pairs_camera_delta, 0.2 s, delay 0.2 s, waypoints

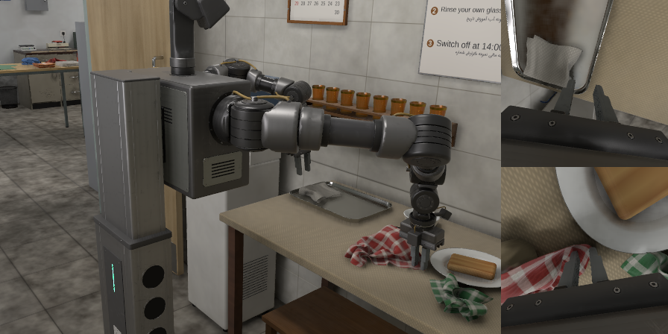R 477 271 1388, 7 93 37, 63 25 -73, 18. L 193 10 1797, 12 91 41, -76 34 -55, 32. Base. Camera 689, 2 -95 -31

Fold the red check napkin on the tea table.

R: position x=-2 y=+2 z=+3 rotation rx=-0.5 ry=-0.7 rz=+0.1 grip=-8 | L: position x=+0 y=+0 z=+0 rotation rx=+0.2 ry=+0.1 rz=-0.2 | base forward=+0 left=+0 turn_left=+0.1
